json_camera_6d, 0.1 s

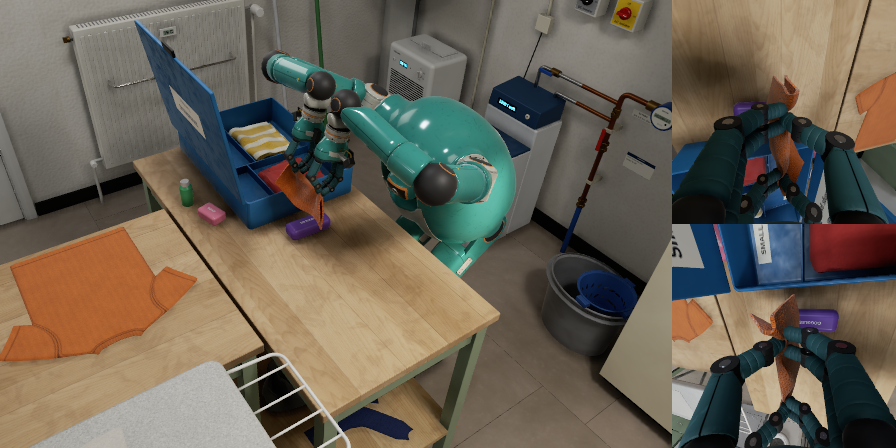R -101 -150 1602, -28 82 50, 80 -9 59, 0, tips 0 -7 143, 12 7 144, -12 6 144. L -41 -89 1529, -27 82 51, -80 10 -59, 0, tips 0 4 142, 12 -5 144, -12 -6 144. Base. Camera 1925, 4 -76 -64
{"right": {"position": [-0.101, -0.150, 1.602], "rotation": [-0.531, -0.563, 0.633, 0.801, -0.090, 0.591], "gripper": 0.000, "thumb": [0.000, -0.007, 0.143], "index": [0.012, 0.007, 0.144], "middle": [-0.012, 0.006, 0.144]}, "left": {"position": [-0.041, -0.089, 1.529], "rotation": [0.534, 0.565, -0.629, -0.801, 0.099, -0.591], "gripper": 0.000, "thumb": [0.000, 0.004, 0.142], "index": [0.012, -0.005, 0.144], "middle": [-0.012, -0.006, 0.144]}, "base": [0.000, 0.000, 0.000]}

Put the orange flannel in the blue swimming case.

{"right": {"position": [-0.101, -0.150, 1.602], "rotation": [-0.531, -0.562, 0.634, 0.801, -0.090, 0.592], "gripper": 0.001, "thumb": [0.000, 0.017, 0.127], "index": [0.012, -0.013, 0.134], "middle": [-0.012, -0.012, 0.134]}, "left": {"position": [-0.040, -0.090, 1.529], "rotation": [0.534, 0.561, -0.633, -0.800, 0.093, -0.593], "gripper": 0.000, "thumb": [0.000, -0.019, 0.127], "index": [0.012, 0.014, 0.134], "middle": [-0.012, 0.014, 0.134]}, "base": [-0.002, -0.012, 0.002]}
